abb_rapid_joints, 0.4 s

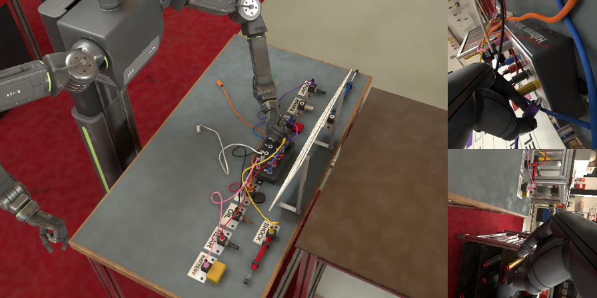R joints 51 121 -131 112 -106 -42 123, 156 -554 147, 44 -55 -71, 78 62 0, 12, tips 13 22 105, 13 57 105, 6 36 62, -8 34 56, -18 33 50. L joints 62 42 -120 77 -106 -35 103, 561 159 60, 93 -16 -35, 17 99 0, 2, tips 12 -28 104, 13 -49 106, 5 -37 56, -9 -35 50, -18 -34 45. Torso joints 790. Base. Camera 900 -897 1381, -31 55 -78, 89 46 -3
T_ROB_R: MoveAbsJ [50.7,120.7,-131.0,111.8,-106.3,-42.2,122.7], vmax, fine, tool0;
T_ROB_R: g_MoveTo 12.2;
T_ROB_R: Set_thumb [13.0,21.9,104.5];
T_ROB_R: Set_index [12.5,57.0,105.0];
T_ROB_R: Set_middle [5.5,36.4,62.4];
T_ROB_R: Set_ring [-8.3,34.2,55.8];
T_ROB_R: Set_little [-18.1,33.0,50.0];
T_ROB_L: MoveAbsJ [61.6,41.9,-119.8,76.5,-106.3,-35.0,102.5], vmax, fine, tool0;
T_ROB_L: g_MoveTo 2.2;
T_ROB_L: Set_thumb [12.0,-28.3,104.4];
T_ROB_L: Set_index [13.2,-49.1,105.6];
T_ROB_L: Set_middle [5.0,-37.1,56.2];
T_ROB_L: Set_ring [-8.5,-34.7,50.1];
T_ROB_L: Set_little [-18.0,-33.7,45.4];
Set_torso [790.0];
Set_base [0.0,0.0,0.0];

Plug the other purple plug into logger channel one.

T_ROB_R: g_MoveTo 12.5;
T_ROB_R: Set_index [12.7,56.9,105.0];
T_ROB_R: Set_middle [5.2,36.6,62.1];
T_ROB_R: Set_ring [-8.3,33.9,55.2];
T_ROB_R: Set_little [-17.9,33.0,49.8];
T_ROB_L: MoveAbsJ [61.7,40.3,-120.2,73.7,-107.0,-35.4,104.7], vmax, fine, tool0;
T_ROB_L: g_MoveTo 0.5;
T_ROB_L: Set_thumb [11.8,-35.5,102.4];
T_ROB_L: Set_index [14.2,-41.7,103.7];
T_ROB_L: Set_middle [5.0,-37.1,56.1];
T_ROB_L: Set_ring [-8.6,-34.7,49.8];
T_ROB_L: Set_little [-17.8,-33.8,45.5];
Set_base [-0.1,-0.1,0.0];
